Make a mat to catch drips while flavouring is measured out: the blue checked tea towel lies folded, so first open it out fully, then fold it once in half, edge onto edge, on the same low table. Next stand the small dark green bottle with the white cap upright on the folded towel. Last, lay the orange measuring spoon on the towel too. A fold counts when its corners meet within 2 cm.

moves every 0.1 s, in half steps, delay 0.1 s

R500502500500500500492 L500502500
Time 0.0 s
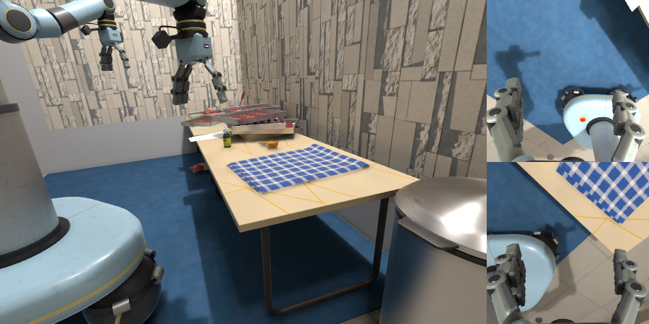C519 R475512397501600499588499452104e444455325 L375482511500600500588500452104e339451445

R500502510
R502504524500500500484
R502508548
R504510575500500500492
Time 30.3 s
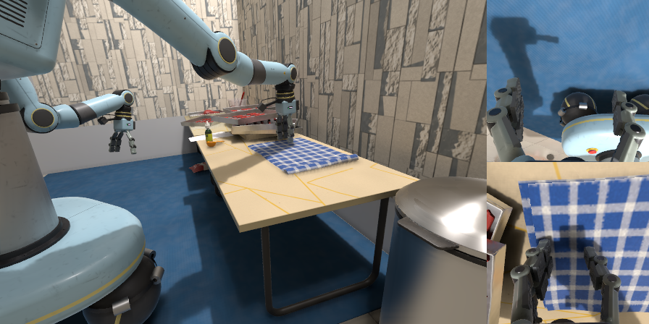C519 R538557473503600506532504405044e484486412 L368565498489597478588500452104e336518441

hold
hold
hold
R501512498
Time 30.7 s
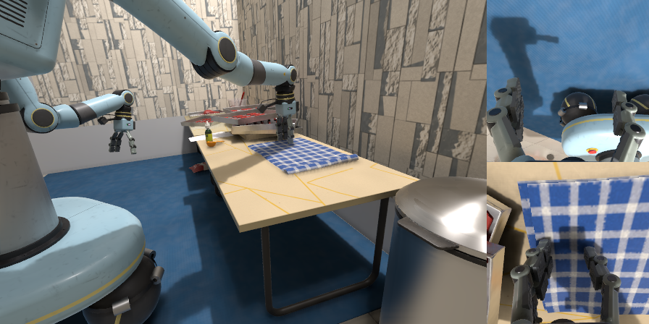C519 R538557474503600506532505405044e484486412 L368565498489597478588500452104e336518441

R501522498
R500518500
R497508500500500500497
R498510499500500500496
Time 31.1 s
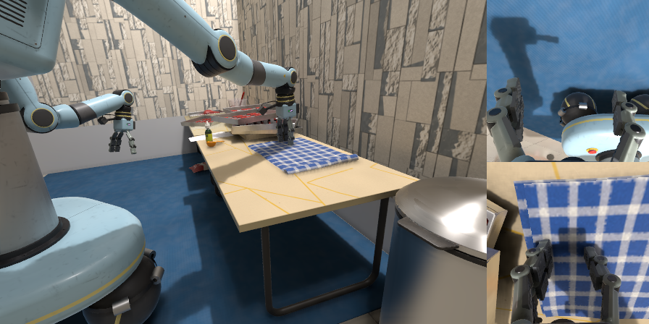C519 R538559474504600506532504405044e484485413 L368565498489597478588500452104e336518441

R498510499500500500508
R497510500502500501500
hold
hold
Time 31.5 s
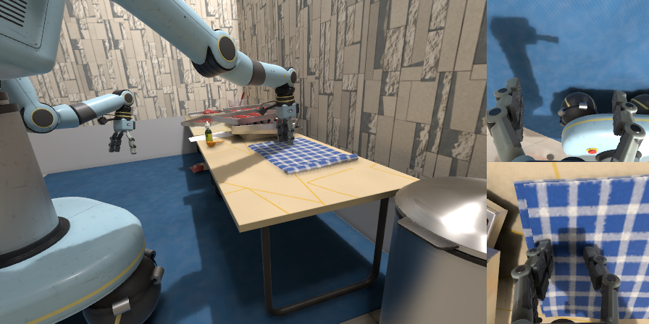C519 R538559474504600506532504405042e484485413 L368565498489597478588500453104e336518441

R498508499
R498508499500500500490
R498508499500500500490
R498508499502500501490
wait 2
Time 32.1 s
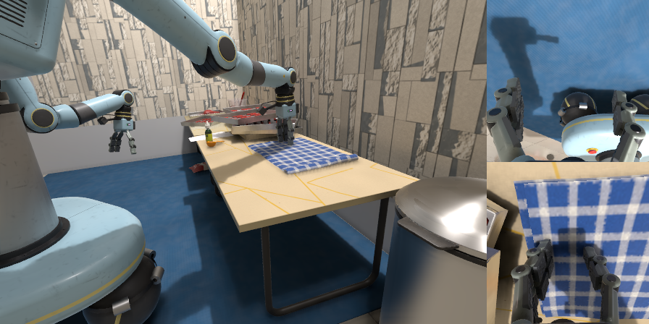C519 R538559474504600506532504405041e484485413 L368565498489597478588500453104e336518441

hold
R498508499500500500492
hold
hold
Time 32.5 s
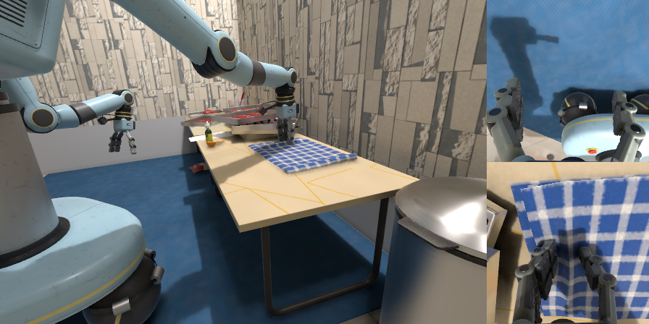C519 R538559474504600506532505405030e484486413 L368565498489597478588500452104e336518441

hold
R499508502502500501490
R499508502502500501490
hold
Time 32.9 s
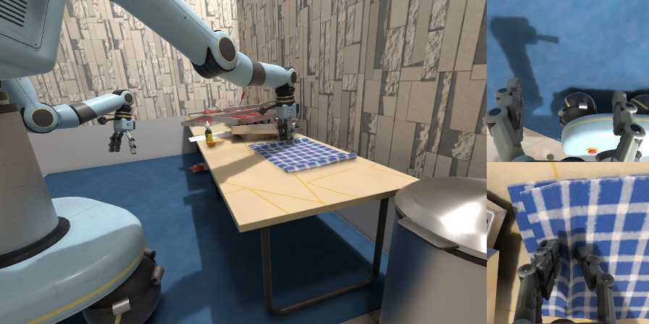C519 R539559473504600506532505405019e484486413 L368565498489597478588500453104e336518441

hold
R498506499500500500494
hold
hold
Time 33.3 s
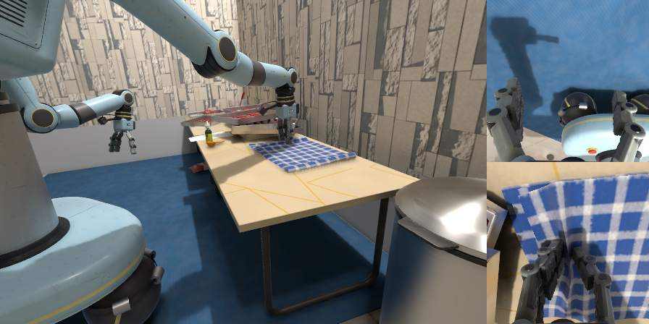C519 R539559474504600506532505405009e484486413 L368565498489597478588500453104e336518441

hold
R498506499499500502495
R498506499499500502495
R499506502500500500500
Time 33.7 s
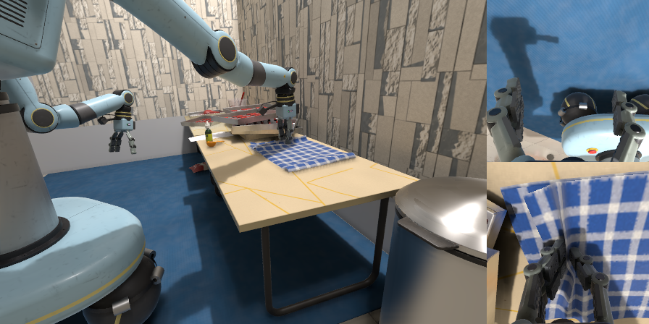C519 R538559474503600506532505405003e484485413 L368565498489597478588500453104e336518441

hold
R498506499
hold
hold
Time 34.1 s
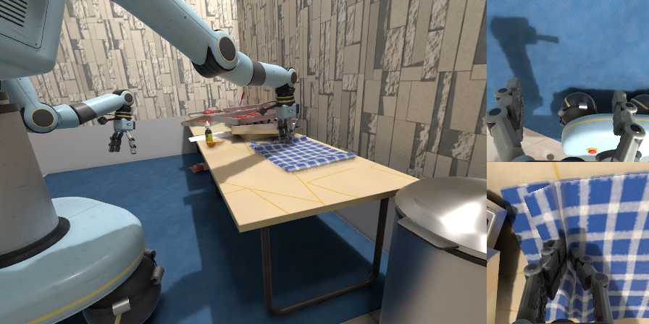C519 R538559474504600506532505405003e484485413 L368565498489597478588500452104e336518441

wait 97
R498504499
R498498499
R498488499
R500470500
R500456500
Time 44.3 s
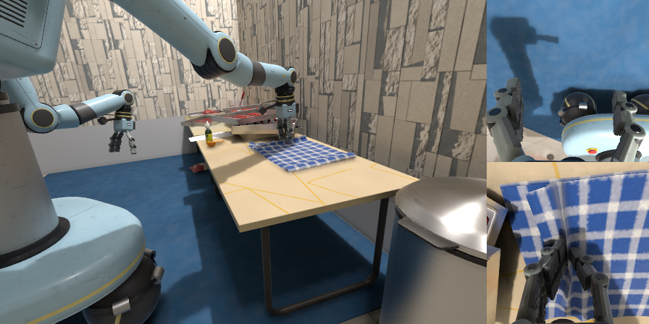C519 R538559474504600506532505405003e484486412 L368565498489597478588500453104e336518441

R501452498
R500454497
R500464500
R499476502
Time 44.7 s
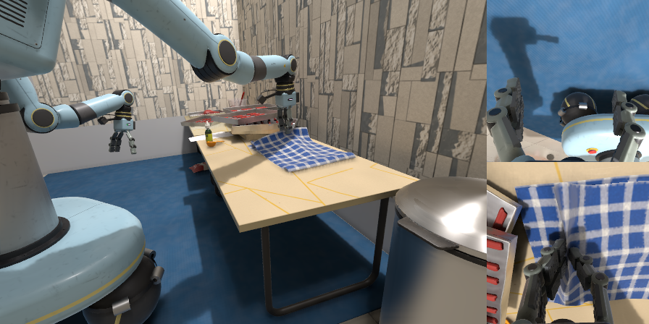C519 R538548473504600506532505405003e484488410 L368565498489597478588500452104e336518441

hold
R500498500
hold
hold
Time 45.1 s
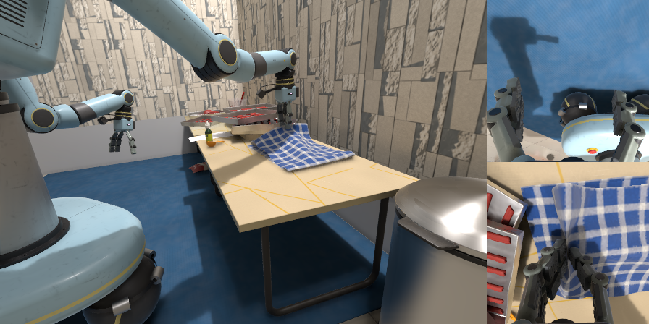C519 R538545474504600506532505405003e484488410 L368565498489597478588500453104e336518441

hold
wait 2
R500508500
R500516500
R500530500
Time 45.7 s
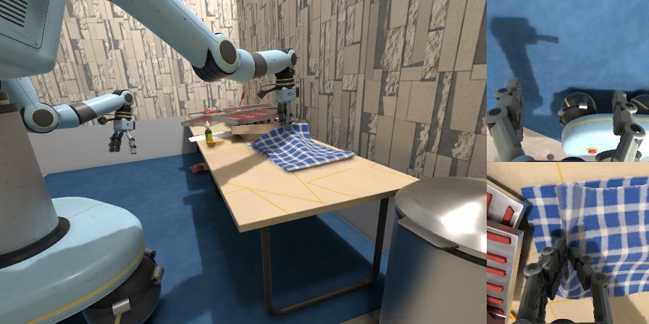C519 R538545473504600506532505405003e484488410 L368565498489597478588500453104e336518441

R500538500500500500506
R499544502
R499542502500500500519
R500532500
